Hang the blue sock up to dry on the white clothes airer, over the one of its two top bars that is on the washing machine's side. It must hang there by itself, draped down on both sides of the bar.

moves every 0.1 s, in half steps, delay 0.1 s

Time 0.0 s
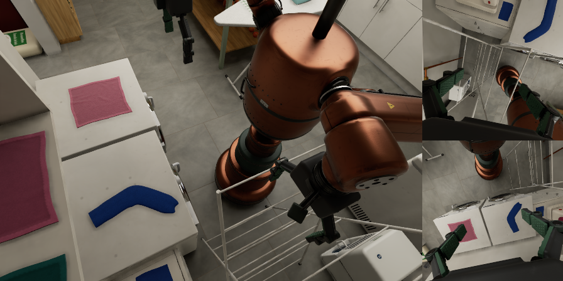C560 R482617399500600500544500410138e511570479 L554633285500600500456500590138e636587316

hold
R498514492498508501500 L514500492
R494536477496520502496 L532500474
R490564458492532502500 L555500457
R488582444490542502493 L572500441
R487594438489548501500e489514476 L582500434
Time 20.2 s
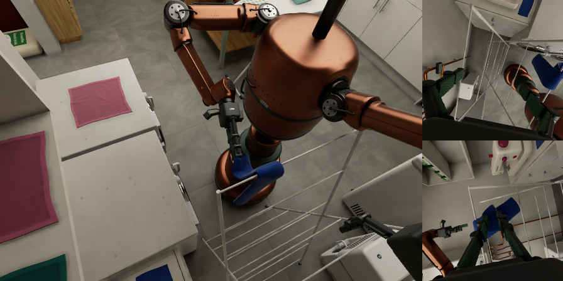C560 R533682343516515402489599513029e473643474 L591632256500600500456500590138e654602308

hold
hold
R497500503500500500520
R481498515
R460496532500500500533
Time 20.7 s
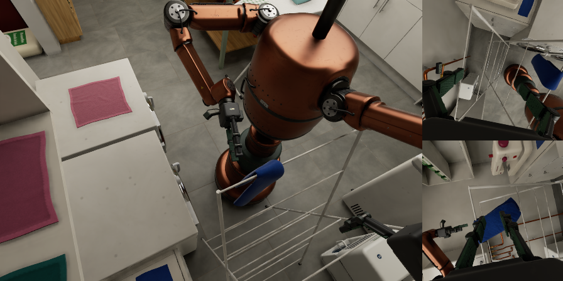C560 R533682343516515402489599513043e473643474 L591632256500600500456500590138e654602308

R438492548e492512592
R423490562500500500533e494522613
R416488565e500530619
R416490565500500500529e505544625
R426492558
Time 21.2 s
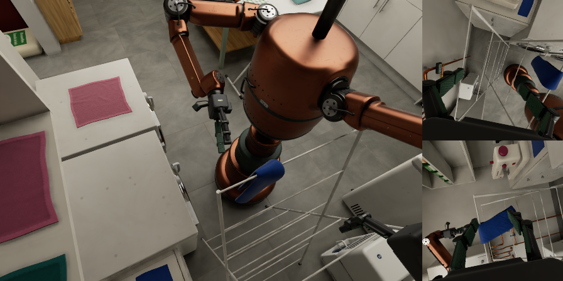C560 R521681353515515402490599513085e472646489 L591632256500600500456500590138e654602308

R438494548
R458498533
hold
hold
hold
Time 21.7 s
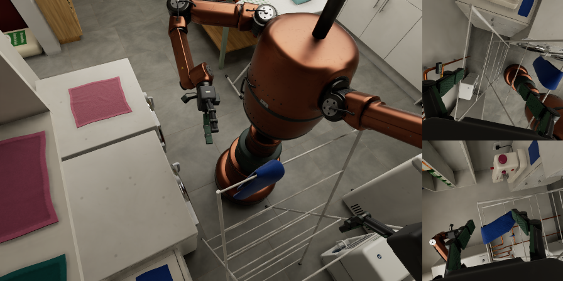C560 R511680360515515402490599514101e473654506 L591632256500600500456500590138e654602308

hold
hold
hold
hold
hold
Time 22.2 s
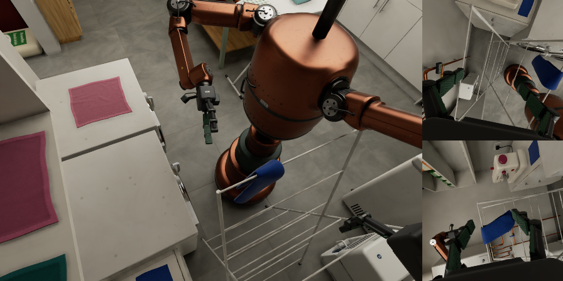C560 R511680360515515402490599513101e473655506 L591632256500600500456500590138e654602308

hold
hold
hold
hold
hold
